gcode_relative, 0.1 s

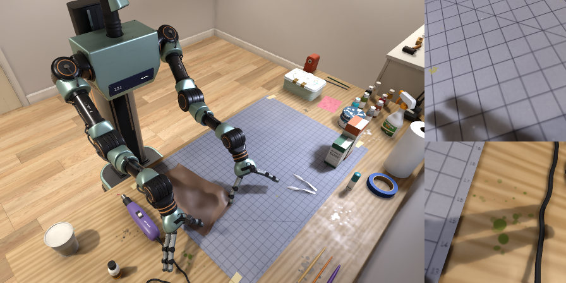R 787 -260 22, 60 -3 -80, 26 -94 23, 126, tips 0 -102 125, 12 102 128, -12 101 129. L 804 79 20, 68 -11 -73, -32 -94 -16, 126, tips 0 102 126, 12 -102 129, -12 -102 129. Camera 1114 -515 916, -49 52 -70, 70 71 4

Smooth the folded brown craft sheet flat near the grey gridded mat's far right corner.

T2 G91 G1 X1.3 Y0.2 Z2.8
